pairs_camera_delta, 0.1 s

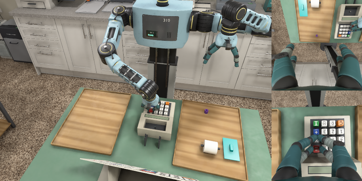R 88 83 1173, 13 41 90, 97 13 -20, 0, tips 19 -5 131, 19 8 131, -19 14 131, -19 -17 131. L 379 -134 952, 4 75 66, -97 -13 20, 112, tips 19 66 131, 19 -66 131, -19 -66 131, -19 66 131. Base. Camera 909, -4 -75 -66

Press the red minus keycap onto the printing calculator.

R: position x=+0 y=+2 z=+1 thumb thumb_x=+0 thumb_y=+3 thumb_z=-1 index index_x=+0 index_y=-5 index_z=-2 middle middle_x=+0 middle_y=-5 middle_z=-2 ring ring_x=+0 ring_y=+5 ring_z=-2 | L: position x=+0 y=+0 z=+0 | base forward=+0 left=+0 turn_left=+0.0
